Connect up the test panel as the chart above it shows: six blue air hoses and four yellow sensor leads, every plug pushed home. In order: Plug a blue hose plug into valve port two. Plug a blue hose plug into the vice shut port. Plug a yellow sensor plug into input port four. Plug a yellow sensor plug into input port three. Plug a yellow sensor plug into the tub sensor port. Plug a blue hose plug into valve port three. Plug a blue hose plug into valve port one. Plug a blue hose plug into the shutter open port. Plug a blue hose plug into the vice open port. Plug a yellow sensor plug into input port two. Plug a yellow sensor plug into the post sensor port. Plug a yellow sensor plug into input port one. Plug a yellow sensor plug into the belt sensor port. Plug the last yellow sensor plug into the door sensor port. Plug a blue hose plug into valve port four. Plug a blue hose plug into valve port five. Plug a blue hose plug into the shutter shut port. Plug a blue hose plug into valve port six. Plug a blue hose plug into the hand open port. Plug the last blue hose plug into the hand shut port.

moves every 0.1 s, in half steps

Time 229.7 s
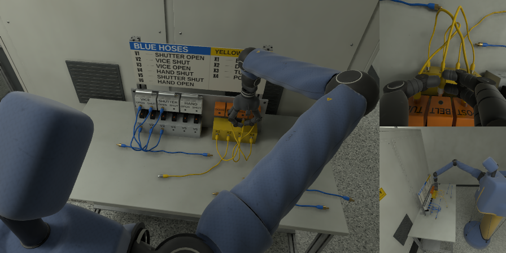C545 R562731487501600502401500512004t500484659i515508660m485513660e600609388

R498496522491488500500
R499496523491488500500
R498498517
R500498509t500517489i500487492m500487493
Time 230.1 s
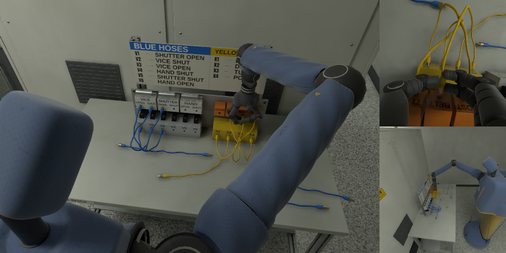C545 R563731492500600498400500505004t500484659i515508660m485513660e594609394

R499498507t500519488i500485491m500486492
R499498507t500521486i500484490m500484491
R499498507t500517489i500487492m500487493
R499498507
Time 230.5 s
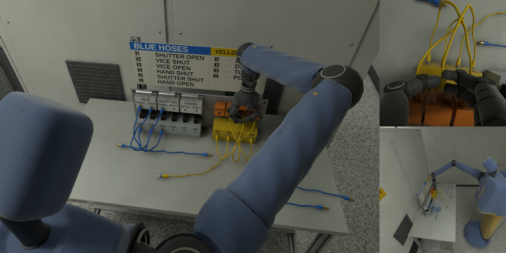C545 R563731493500600498400500505004t500484659i515507660m485513660e593610395

Rt500519488i500485491m500485492
Rt500521486i500484490m500484491
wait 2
R498498505
R499498512
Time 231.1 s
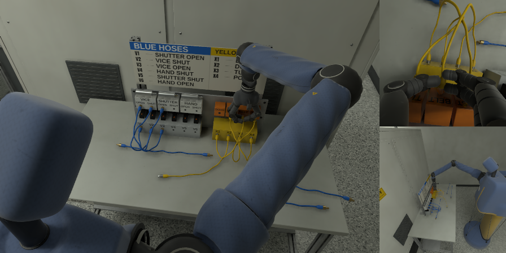C545 R563731494500600498400500505003t500484659i515507660m485513660e593610395

R500498516
R500498521e477502521
R501500518
R500498516
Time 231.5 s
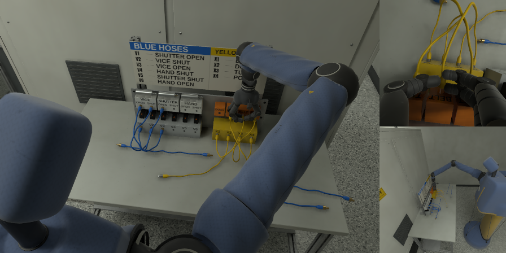C545 R563731495500600498400500505004t500484659i515508660m485513660e591609397

hold
hold
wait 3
R498498508
R496498502
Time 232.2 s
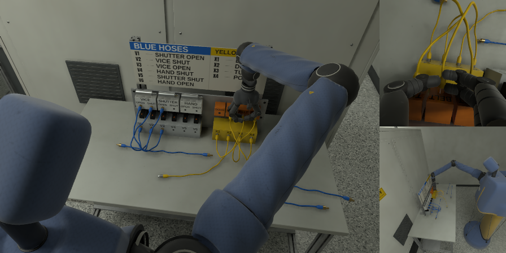C545 R563731495500600498400500505003t500484659i515508660m485513660e591610397

R495498496
R495498491
hold
hold
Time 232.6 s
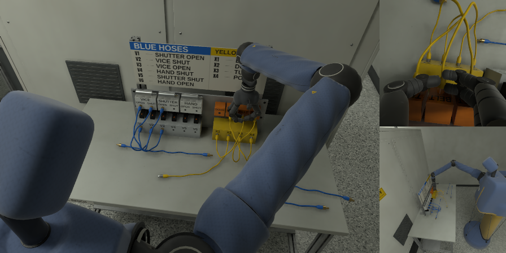C545 R563731495500600498400500505003t500484659i515507660m485513660e592609396

R497494495500500500500
hold
hold
hold
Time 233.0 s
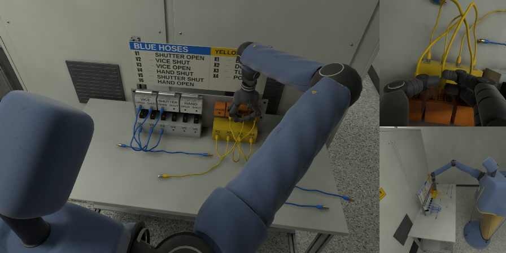C545 R563730495500600498400500505003t500484659i515507660m485513660e592609396

R497496495
Rt500516490i500489493m500487493
R496498493499500498500t500506495i500500497m500497497
R496500493t500496499i500510499m500505499
Rt500494500i500512500m500507500
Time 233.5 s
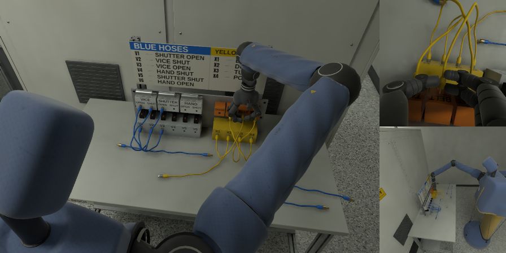C545 R563731494500600497400500505009t500482658i515513659m485514659e592609396

Ri500511500m500508501
Rt500495501m500508502
Rt500496500i500502500m500508502
Rt500496500i500499500
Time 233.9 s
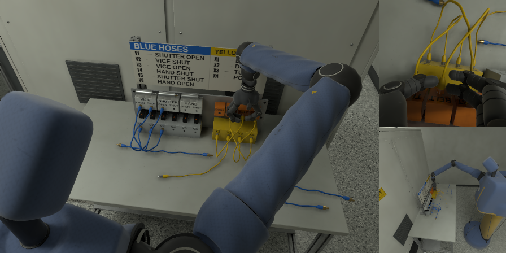C545 R563730494500600498400500505017t500480658i515521660m485517659e592609396

Rm500507502
Rm500508503
Rt500497502
hold
Rm500508504
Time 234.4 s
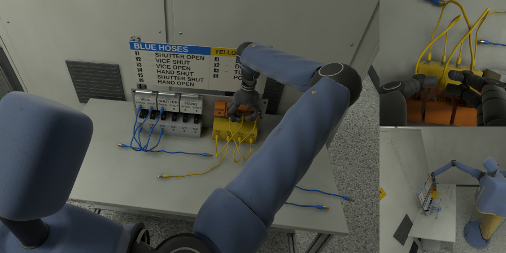C545 R563730494500600498400500505018t500479658i515520660m485518659e592609396

R498502496t500497502m500509504
R498492496
R497482495t500497502
R487468489500498500500
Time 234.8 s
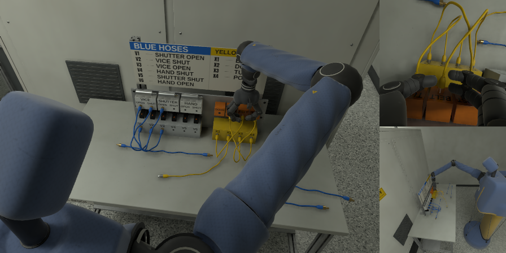C545 R563729494500600498400500505023t500477659i515520660m485525662e592608395

R477458483500496500500t500501500m500499500
R452464469500488500500t500502499m500495498
R421482454500476500500m500494498e494484501
R398498446500462500500t500502499e488486507
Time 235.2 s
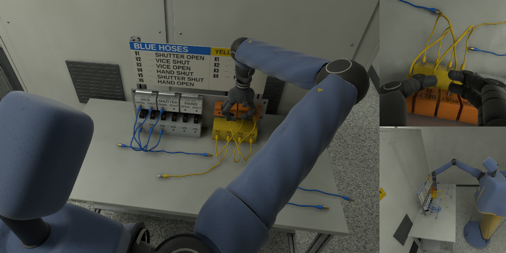C545 R554723488500600498400500496021t500478659i515520660m485522661e593604393

R386506441500450500500e485490510
R384518438500444500500e481496515
R387526438498440501500e478498519
R390534439498440501500e475506525
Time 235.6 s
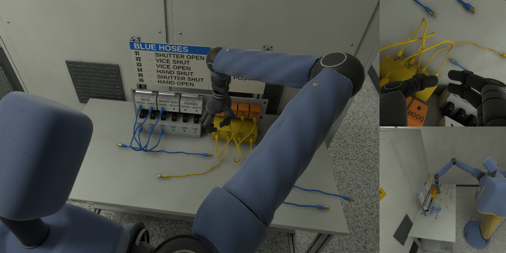C545 R530727475502600499410501457019t500479658i515520660m485520661e589601395

R391538441499442503500e471510530
R391542441499442503500e465512532
R390542439499440503500e458512536
R390542439501440502500
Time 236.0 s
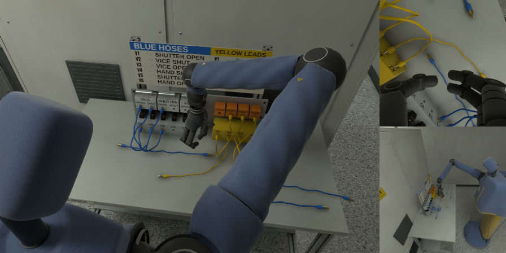C545 R507736463502600499437501423019t500479658i515520660m485520661e581602402

R391542441501442502500
R391542441499444503500
R391542441499446503500e436520546
R399538443499454503500e433518543
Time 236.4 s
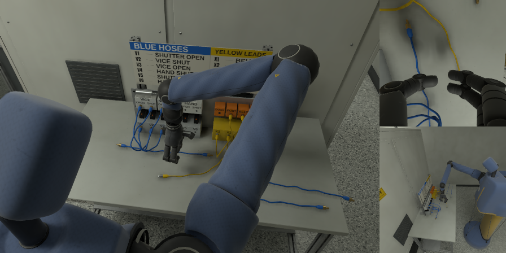C545 R484746451501600500474500403019t500479658i515520660m485520661e568605412

R412534450499466503500
R434526463501480502500
R457516475501492502500
R476506486
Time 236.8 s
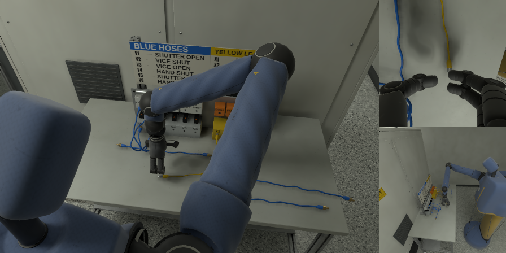C545 R469752443501600500491500400019t500479658i515520660m485520661e558608419

hold
hold
R499498498
hold
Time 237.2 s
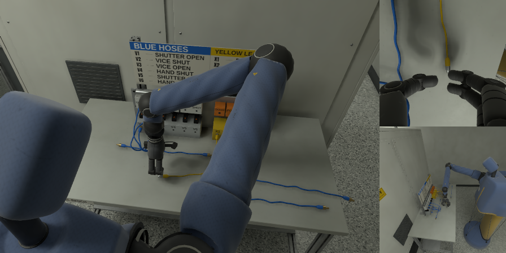C545 R468752443500600500491500400019t500479658i515520660m485520661e557609419

hold
R497498499
R496498500
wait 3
R506506494499496498500t500498500i500502500m500501499
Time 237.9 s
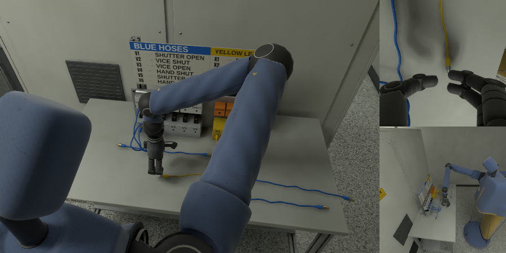C545 R468752443500600500491500400019t500479658i515520660m485520661e557609419

R515514490499492498500
R523526488500486500500
R528532485500484500500m500501500
R526532486500486500500e522518495
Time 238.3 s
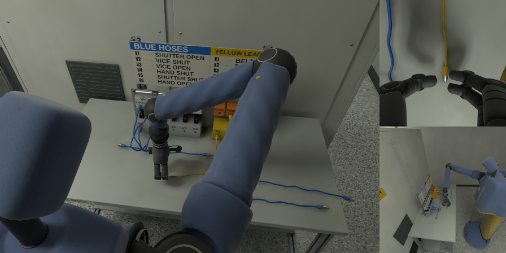C545 R474759440501600499501499400022t500477658i515521660m485521660e560612419

R521530489500490500500e514516497
R510530493
R502530495500498500500
R501524497
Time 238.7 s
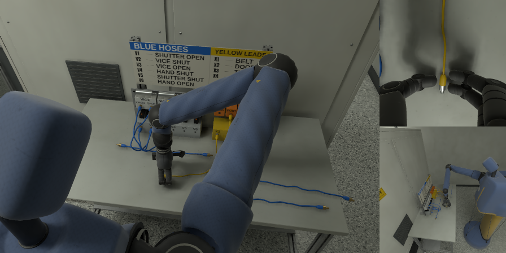C545 R476765439500600499505499400022t500477658i515522660m485521660e561616419

R499516498
hold
hold
Rt500504501i500496501m500496501
R499500498t500505501
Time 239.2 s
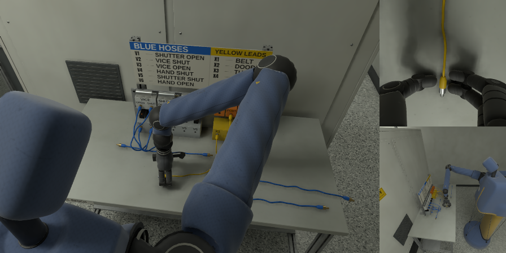C545 R476767439500600499505499400021t500478658i515521660m485521660e561617419

R499502498i500495500m500495500
Rt500504500i500495500m500495500
Ri500495500m500495500
Rt500498500i500495500m500501500
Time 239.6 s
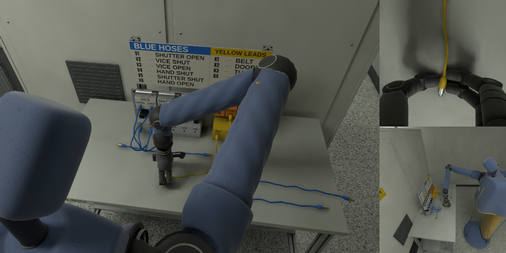C545 R476767439500600499505499400010t500483658i515515660m485516660e561618419

Ri500495500m500501500
Ri500495500
hold
Ri500496501
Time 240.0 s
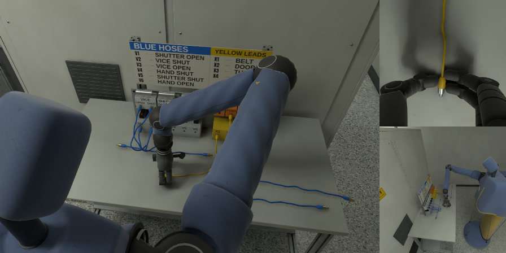C545 R476767439500600499505499400011t500480658i515511660m485516659e561618419

Ri500496501
Rt500504499i500498499m500498499
Rt500511495i500493496m500492497
Rt500518490i500488492m500486493
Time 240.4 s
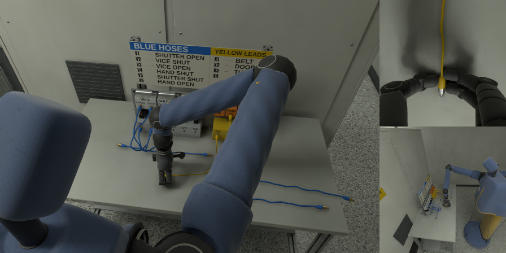C545 R476767439500600499505499400008t500482658i515509659m485515659e561618419

Rt500519489i500485491m500485492
hold
hold
Rm500485493
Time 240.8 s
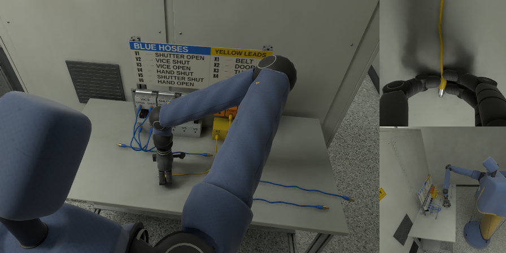C545 R476767439500600499505499400004t500485657i515508658m485515659e561618419

Rt500517490
hold
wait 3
R497498499
R497496499
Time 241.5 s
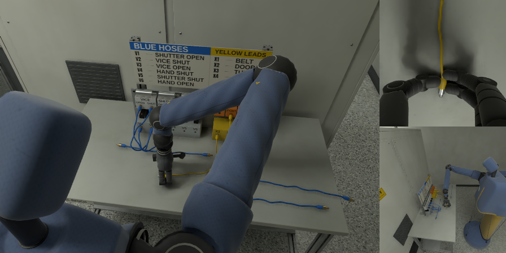C545 R476767439500600499505499400004t500485657i515508659m485515659e561618419

R497482499
R500462500502502499500t500514492i500487493m500487494
R514434513502510499500t500512494i500489495m500489495e519456481
R530414527500520500500t500513493i500488494m500488494e533444468
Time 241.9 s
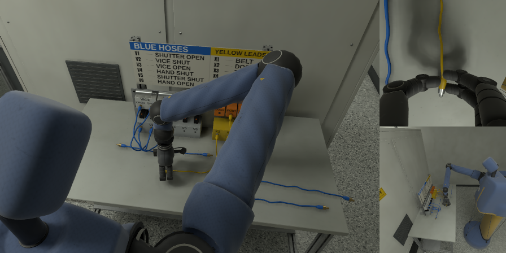C545 R478758441500600500500500400005t500485657i515509660m485515660e563613417

R545398541500530500500t500515491i500486492m500486493e548442458
R553396547500534500500t500517490i500485491m500484492e549448455
R557402551499536498500t500518489i500484490e545452457
R560416552501538497500e538460461
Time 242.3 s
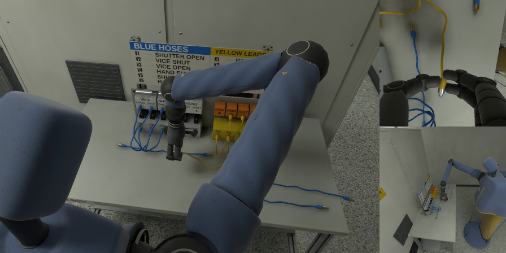C545 R490737451500600500475500403004t500485657i515508660m485515660e573600407

R560438552505544497500m500483491e535476468
R565456553507554496500e533490473
R570470553509564495500e525496479
R572478554511574492500
